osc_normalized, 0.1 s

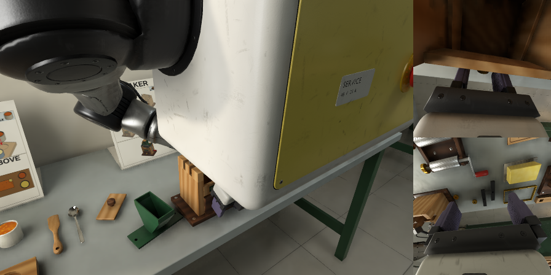R 388 -342 1068, 0 0 -100, 0 -100 0, 94. L 207 -68 890, 38 0 -93, 0 -100 0, 44. Base. Camera -189 258 1349, 74 -50 -45, -56 -83 -1

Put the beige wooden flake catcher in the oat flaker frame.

[0.000, 0.000, 0.000, 0.000, 0.000, 0.000, -1.00, -0.045, 0.007, 0.012, 0.000, 0.000, 0.000, 0.05, 0.000, 0.000, 0.000]
